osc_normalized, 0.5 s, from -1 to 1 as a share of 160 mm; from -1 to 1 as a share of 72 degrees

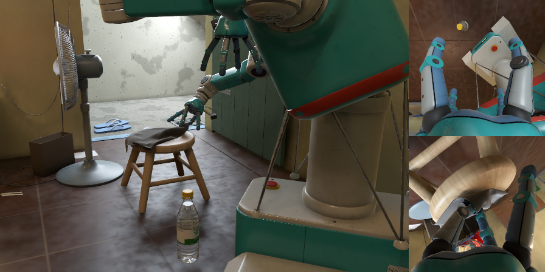R 608 -452 273, 31 67 -67, 29 61 74, 0, tips 0 -5 126, 88 0 116, 0 4 127, -87 0 116. L 290 -12 562, 0 0 -100, 0 -100 0, 126, tips 0 73 123, 73 0 123, 0 -73 123, -73 0 123. Camera 29 930 670, 32 -91 -28, -94 -33 1

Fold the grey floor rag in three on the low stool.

[0.001, -0.014, -0.004, 0.000, 0.000, 0.000, 1.00, 0.000, 0.007, -0.005, -0.011, 0.000, 0.009, 0.000, 0.000, 0.000, 0.046, 0.000, 0.027, 0.000, 0.000, 0.000, 0.000, 0.000, 0.000, -1.00, 0.000, 0.000, 0.000, 0.000, 0.000, 0.000, 0.000, 0.000, 0.000, 0.000, 0.000, 0.000]
